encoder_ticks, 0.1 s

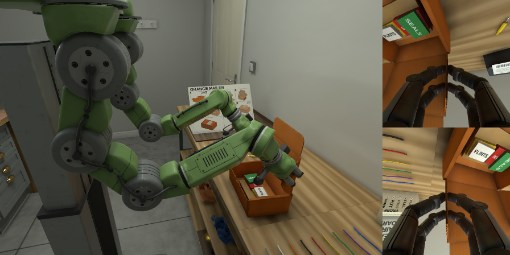R joints -2 -20 47 88 38 -88 -81, 585 -124 1028, 64 24 -73, -34 94 1, 0, tips 19 -5 145, 18 7 146, -18 7 146, -18 -5 145. L joints -5 -9 28 100 39 -92 -76, 586 104 1026, 63 -25 -73, 35 93 -1, 0, tips 19 6 146, 18 -5 146, -18 -5 146, -18 6 146. Torso joints 824. Base. Camera 194 -628 1464, 13 90 -42, 99 -15 -2
2021,1823,2581,3045,2485,1052,1126,0,19,-5,145,18,7,146,-18,7,146,-18,-5,145,1989,1945,2367,3181,2490,999,1181,0,19,6,146,18,-5,146,-18,-5,146,-18,6,146,824,0,0,2048

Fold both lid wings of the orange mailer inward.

1917,1772,2556,3096,2248,1171,1327,0,19,26,123,18,-37,109,-18,-38,109,-18,37,110,1884,1898,2346,3222,2248,1114,1376,0,19,-27,122,18,40,108,-18,39,108,-18,-36,111,824,0,0,2048
